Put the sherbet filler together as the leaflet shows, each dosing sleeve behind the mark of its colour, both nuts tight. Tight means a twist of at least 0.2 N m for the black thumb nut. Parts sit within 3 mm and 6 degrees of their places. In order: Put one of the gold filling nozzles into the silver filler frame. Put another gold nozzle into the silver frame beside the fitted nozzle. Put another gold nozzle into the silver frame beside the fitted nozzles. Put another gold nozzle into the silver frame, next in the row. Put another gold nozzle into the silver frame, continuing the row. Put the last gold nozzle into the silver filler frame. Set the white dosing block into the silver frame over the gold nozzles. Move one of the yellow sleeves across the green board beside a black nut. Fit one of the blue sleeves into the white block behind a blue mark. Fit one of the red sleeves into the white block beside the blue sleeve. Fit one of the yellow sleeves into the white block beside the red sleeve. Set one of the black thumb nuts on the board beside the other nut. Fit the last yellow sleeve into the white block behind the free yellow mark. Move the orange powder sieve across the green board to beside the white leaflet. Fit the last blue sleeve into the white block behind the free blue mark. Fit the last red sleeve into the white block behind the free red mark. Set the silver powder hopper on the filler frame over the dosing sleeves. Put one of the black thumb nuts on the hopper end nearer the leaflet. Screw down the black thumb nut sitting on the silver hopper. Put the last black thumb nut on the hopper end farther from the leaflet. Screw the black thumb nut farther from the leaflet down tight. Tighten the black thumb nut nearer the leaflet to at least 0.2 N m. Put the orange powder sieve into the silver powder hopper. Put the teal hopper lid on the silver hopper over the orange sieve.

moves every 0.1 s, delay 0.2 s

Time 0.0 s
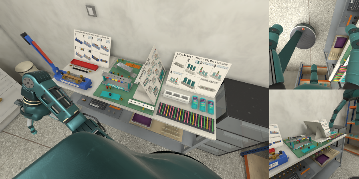C552 R404640311500600500570500571148t500416653i573542653m427542653e460616287 E545553

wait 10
B500500501
B500500504
B500500509
B500500515
B500500519
B500500524
B500500528
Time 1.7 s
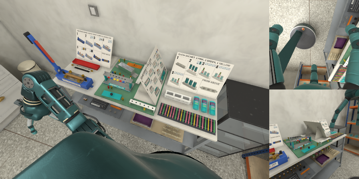C552 R404640311500600500570500571148t500416653i573542653m427542653e460616287 E545553

R500500499 B500500532
B500500536
B500500541
B500500546
B500500550
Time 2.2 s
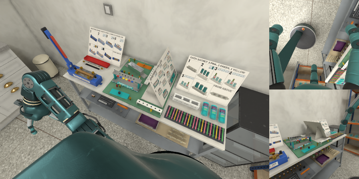C552 R404640311500600500570500571148t500416653i573542653m427542653e460616287 E545553

R499500500 B500500553
B500500556
B500500560
B500500564
R500500499 B500500567
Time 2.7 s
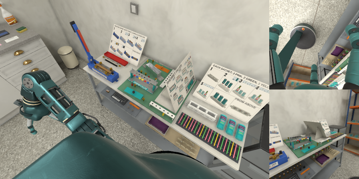C552 R403640311500600500570500571148t500416653i573542653m427542653e460616287 E545553

B500500570
B500500574
B500500577
B500500579
B500500581
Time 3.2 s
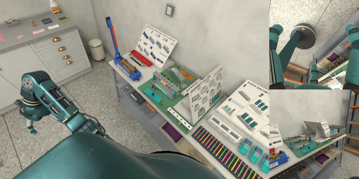C552 R403640311500600500570500571148t500416653i573542653m427542653e460616287 E545553

B500500583
B500500585
R500499499 B500500588
B500500589
B500500590
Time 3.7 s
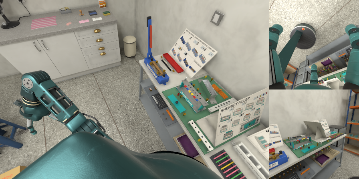C552 R403640311500600500570500571148t500416653i573542653m427542653e460616287 E545553

B500500591
B500500592
B500500593
B500500593
B500500594
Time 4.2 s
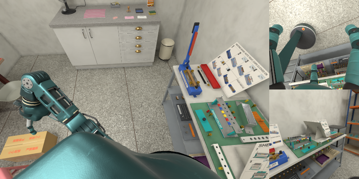C552 R403640310500600500570500571148t500416653i573542653m427542653e460616286 E545553

B500500593
B500500592
B500500591
B500500591
B500500590
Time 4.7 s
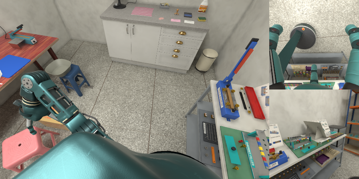C552 R403640310500600500570500571148t500416653i573542653m427542653e460616286 E545553

B500500589
B500500586
B500500584
B500500582
B500500581
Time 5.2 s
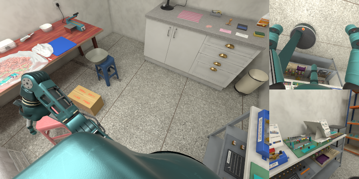C552 R403640310500600500570500571148t500416653i573542653m427542653e460616287 E545553

B500500579
B500500575
B500500572
B500500570
R501500500 B500500566
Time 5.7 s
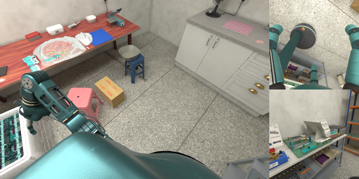C552 R403640310500600500570500571148t500416653i573542653m427542653e460616287 E545553

B500500563
B500500559
B500500556
B500500551
R500500501 B500500547
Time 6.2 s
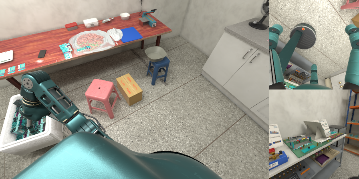C552 R403640310500600500570500571148t500416653i573542653m427542653e460616287 E545553

B500500543
B500500540
B500500535
B500500530
R501500500 B500500526
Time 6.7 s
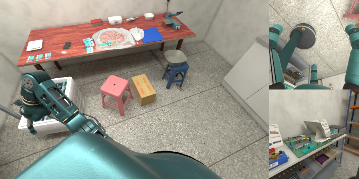C552 R403640311500600500570500571148t500416653i573542653m427542653e460616287 E545553

B500500522
B500500517
R501499500 B500500512
B500500507
hold
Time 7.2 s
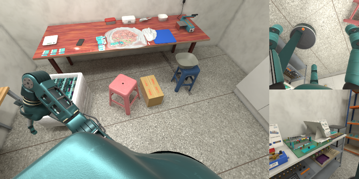C552 R404640311500600500570500571148t500416653i573542653m427542653e460616287 E545553

B501500498
B503500492
B506500486
R501500501 B508500480
B511500475
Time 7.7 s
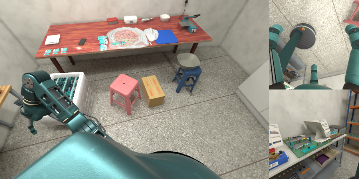C552 R404640311500600500570500571148t500416653i573542653m427542653e460616287 E545553

B513500469
R501500501 B515499464
B517499460
B519499456
B521499452
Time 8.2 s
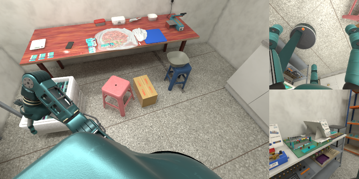C552 R404640311500600500570500571148t500416653i573542653m427542653e460616287 E545553

B523499446
B525499442
R502500501 B527498438
B529498433
B530498430
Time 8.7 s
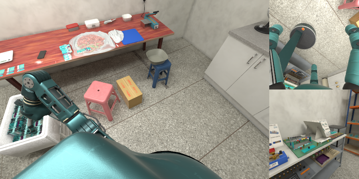C552 R404640311500600500570500571148t500416653i573542653m427542653e460616287 E545553

R501499500 B532498428
B533498424
B534497421
B535497417
B536497416
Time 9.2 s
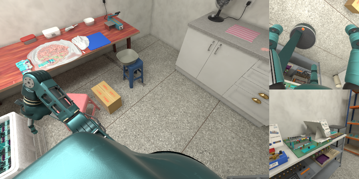C552 R404640311500600500570500571148t500416653i573542653m427542653e460616287 E545553

B537497415
B538497413
B539496411
B539496410
B539496410
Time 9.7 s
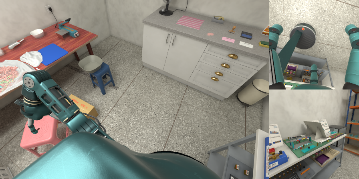C552 R404640311500600500570500571148t500416653i573542653m427542653e460616287 E545553

B539496411
B539496410
B539496410
B539496411
B538496412
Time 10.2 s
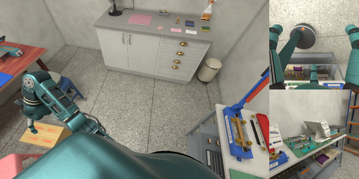C552 R404640311500600500570500571148t500416653i573542653m427542653e460616287 E545553

B538496414
B537496415
B536496417
B535497419
B534497423
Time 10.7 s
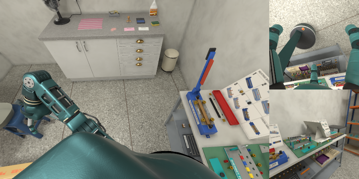C552 R404640311500600500570500571148t500416653i573542653m427542653e460616287 E545553

B533497425
B532497427
B530497431
B528497436
B527498441
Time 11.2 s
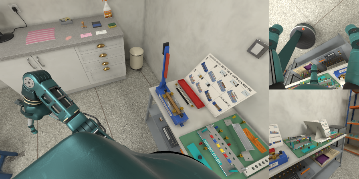C552 R404640311500600500570500571148t500416653i573542653m427542653e460616287 E545553

B526498446
B523498449
R500500499 B521498452
B519498458
B517499463
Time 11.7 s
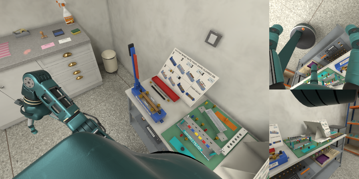C552 R404640311500600500570500571148t500416653i573542653m427542653e460616287 E545553

B515499467
B513499471
R499500499 B511499475
B509499481
B506499485
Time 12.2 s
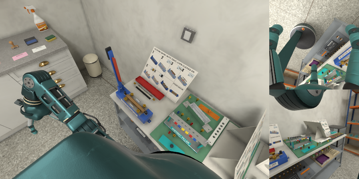C552 R404640311500600500570500571148t500416653i573542653m427542653e460616287 E545553

R499499499 B504499490
hold
R499500498
hold
hold
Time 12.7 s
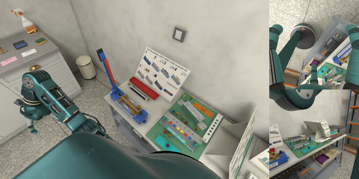C552 R404640311500600500570500571148t500416653i573542653m427542653e460616287 E545553

hold
hold
hold
hold
hold
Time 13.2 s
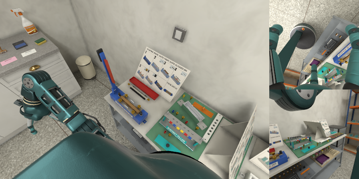C552 R404640311500600500570500571148t500416653i573542653m427542653e460616287 E545553

R509509500499507502500 B500500500
R521518500498513503500
R537524498497519504500
R547522495498521503500t500503500i498499500m502499500
R553521492498521502500t500508500i493496500m507496500
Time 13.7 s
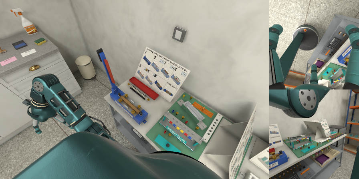C552 R409645311497600498578503562148t500416653i573542653m427542653e465621285 E545553

R554518491499519500500t500512500i490494500m510494500
R554518490499518499500t500511500i490494500m510494500
R555518490499517499500t500508500i491495500m509495500
R557518489498517498500t500505500i491495500m509495500
R558517489498517498500t500504500i491495500m509495500
